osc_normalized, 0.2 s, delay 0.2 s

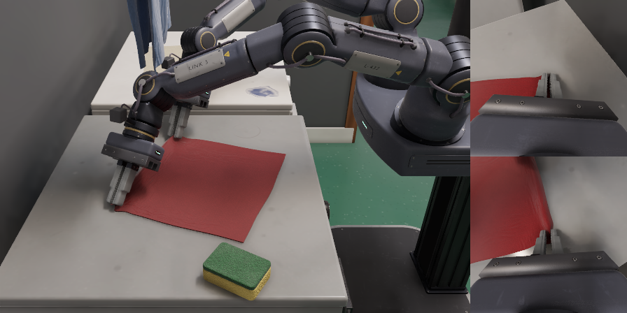R 647 134 18, 25 54 -80, 87 -49 -6, 10. L 734 383 18, 31 64 -70, 87 -49 -6, 5. Camera 503 1103 590, 0 -83 -55, -100 0 0

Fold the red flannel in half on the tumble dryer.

[0.000, 0.001, 0.000, 0.000, 0.000, 0.000, 0.92, -0.001, 0.001, 0.000, 0.000, 0.000, 0.000, 0.88]
